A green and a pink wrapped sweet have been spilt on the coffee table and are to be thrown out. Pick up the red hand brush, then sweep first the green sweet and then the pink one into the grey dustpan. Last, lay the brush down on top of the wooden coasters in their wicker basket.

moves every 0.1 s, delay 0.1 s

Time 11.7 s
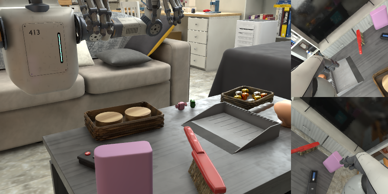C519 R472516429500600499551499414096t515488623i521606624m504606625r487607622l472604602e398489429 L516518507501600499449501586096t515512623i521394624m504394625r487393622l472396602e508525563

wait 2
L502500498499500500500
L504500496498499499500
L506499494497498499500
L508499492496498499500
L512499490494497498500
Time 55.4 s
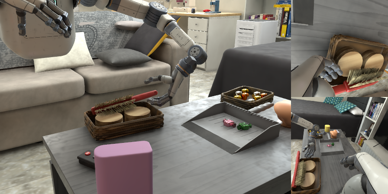C519 R439517429509588546600493494096t515488623i521606624m504606625r487607622l472604602e350502416 L504580500403519512485404525051t512488624i522422625m504422624r488421622l472419609e512514546

hold
Lm500500501
hold
L501499500501499500500
L504491499504494498500
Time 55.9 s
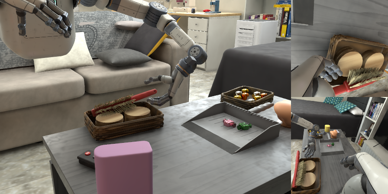C519 R439517429509588546600493494096t515488623i521606624m504606625r487607622l472604602e350502416 L504580500403519512484404525050t511488624i521423625m504422625r488421622l472419609e512514546

L507483498508489496500
L506480499511484494500
L503482500513481493500
L498487503515478493500
L494491506517475492500
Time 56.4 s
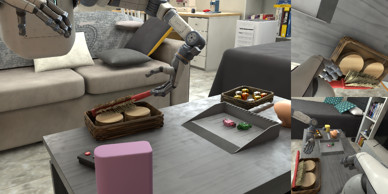C519 R439517429509588546600493494096t515488623i521606624m504606625r487607622l472604602e350502416 L506572499405528490471404501050t511488624i521423625m504422625r488421622l472419609e512504552

L492492507519473491500
L491492507520472491500
L491492507520472491500
L490492507520471490500
L490494506519471490500
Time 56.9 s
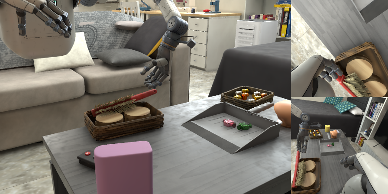C519 R439517429509588546600493494096t515488623i521606624m504606625r487607622l472604602e350502416 L502568501425553460468419452050t511488624i521423625m504422625r488421622l472419609e509486561

L490496507519472491500
L489500509520472491500
L489504510520471490500e501504500
L488507511520471490500
L486510511520471490500
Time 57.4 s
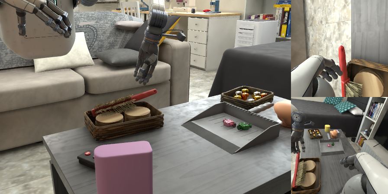C519 R439517429509588546600493494096t515488623i521606624m504606625r487607622l472604602e350502416 L498570505462581454491448415050t511488624i521423625m504422625r488421622l472419609e507480562

L485511511520471491500
L487511510519472491500
L489510509518474491500
L490509507516477492500
L493507505512483494500
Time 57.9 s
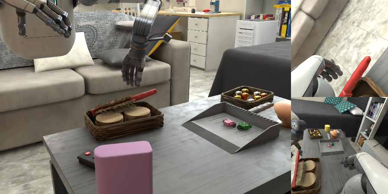C519 R439517429509588546600493494096t515488623i521606624m504606625r487607622l472604602e350502416 L493576511497597476531478407050t511488624i521423625m504422625r488421622l472419609e511494558

L496504504508489496500
L499502502503494498500
hold
hold
hold
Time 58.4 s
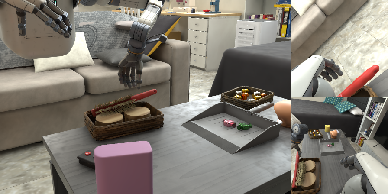C519 R439517429509588546600493494096t515488623i521606624m504606625r487607622l472604602e350502416 L492578513505599486543485411050t511488624i521423625m504422625r488421622l472419609e511501555

L501510499501501500500
L502520497
L501523495
L500519495
L500516496
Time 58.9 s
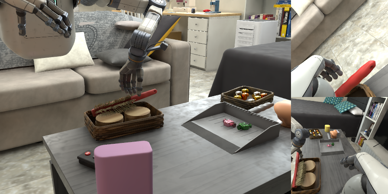C519 R439517429509588546600493494096t515488623i521606624m504606625r487607622l472604602e350502416 L492586512504599487543486411050t511488624i521423625m504422625r488421622l472419609e511507553

L500512498
L500507499
hold
hold
L500499500
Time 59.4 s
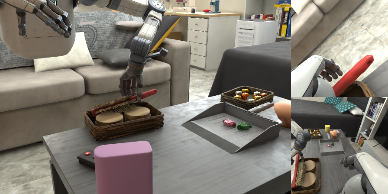C519 R439517429509588546600493494096t515488623i521606624m504606625r487607622l472604602e350502416 L492590511504599486543486411050t511488624i521423625m504422625r488421622l472419609e510512552

hold
hold
Lt503483500i500506501m500507501
Lt502483501i501512498m499511497
Lt504473495i501513498m500512496
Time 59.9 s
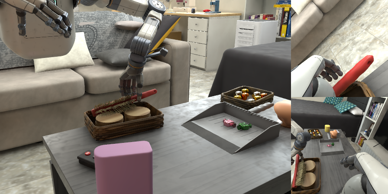C519 R439517429509588546600493494096t515488623i521606624m504606625r487607622l472604602e350502416 L492590511504599486543486411040t512480624i521425625m504425626r488421622l472419609e510512552

Lt504473493i500513497m500512496
Lt505473490i499512496m501511495
Lt505474489i499512496m501511495
Lt505473489m501511495
hold
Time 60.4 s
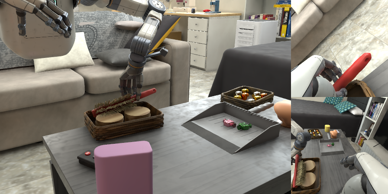C519 R439517429509588546600493494096t515488623i521606624m504606625r487607622l472604602e350502416 L492590510505599486543485411017t515467623i522434623m504435622r488421622l472419609e510512552

hold
hold
L501493501501500503500
L502485501501500506500
L504480499500499508500
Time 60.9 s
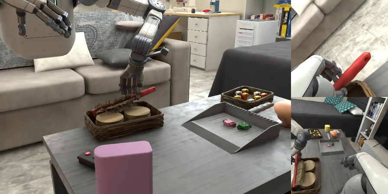C519 R439517429509588546600493494096t515488623i521606624m504606625r487607622l472604602e350502416 L492588511502599487543488411017t515467623i523434623m505435622r488421622l472419609e510511552

L504478498500498511500
L504479497500498512500
L503483496499498510500
L502491498499499506500
L501497499
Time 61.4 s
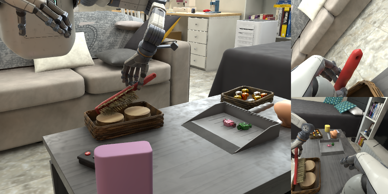C519 R439517429509588546600493494096t515488623i521606624m504606625r487607622l472604602e350502416 L494578510484598487547496412017t516466623i523435623m505434623r488421622l472419609e511505553

L500499500500500501500
hold
L499499500500500500500
L495493498503500495500
L490486496507499490500
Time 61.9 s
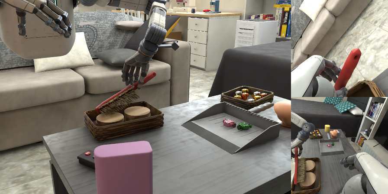C519 R439517429509588546600493494096t515488623i521606624m504606625r487607622l472604602e350502416 L493577510484598488547496412017t516466623i523435623m505435623r488421622l472419609e511504554

L487482493509499486500
L486481492510499484500
L486482492509499485500e502521473
L487484492508499487500e505510470
L486484492508499487500e508499463
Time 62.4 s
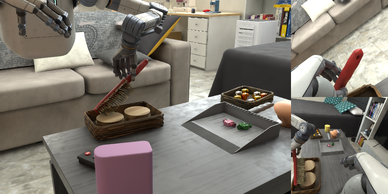C519 R439517429509588546600493494096t515488623i521606624m504606625r487607622l472604602e350502416 L487568507511599504548498412017t516466623i523434623m505435623r488421622l472419609e512514544

L485482491508499487500e510490458
L486480491507500488500e508485457
L487478491506500489500e505483459
L487475491505500490500e502483461
L488475491505499492500e498483463
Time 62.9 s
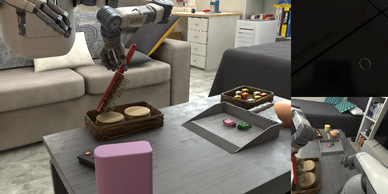C519 R439517429509588546600493494096t515488623i521606624m504606625r487607622l472604602e350502416 L481557502534593517547499412017t516466623i522434623m505434623r488421622l472419609e516509522

L489476489505499493500e497481465
L494482484503500494500e496483470
L501490481502500496500e496485478
L506496478e496488484
L508499477e496489487
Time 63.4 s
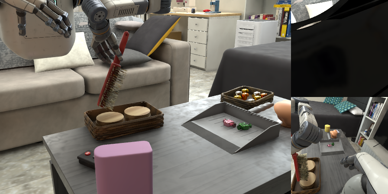C519 R439517429509588546600493494096t515488623i521606624m504606625r487607622l472604602e350502416 L478547495544587523548499412016t516466623i522434623m505434623r488421622l472419609e514500504

L509500479e496491489
L507499485e498494494
L504499492e499496497
hold
hold
